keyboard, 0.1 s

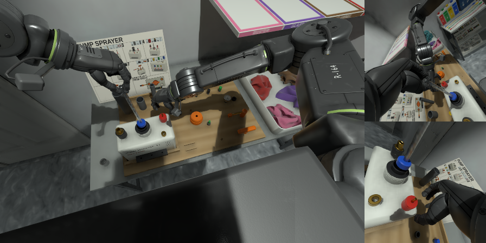R -73 489 320, 0 100 0, -91 0 41, 46, tips 12 10 104, 20 68 105, 5 68 105, -9 34 56, -18 33 50. L -152 280 244, 6 100 1, -90 6 -43, 1, tips 12 -34 105, 20 -50 105, 6 -45 104, -9 -35 49, -18 -34 44. Base. Head -15 61. Camera 682, 0 88 48, 100 0 0

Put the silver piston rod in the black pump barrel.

L> f3 w1 x1
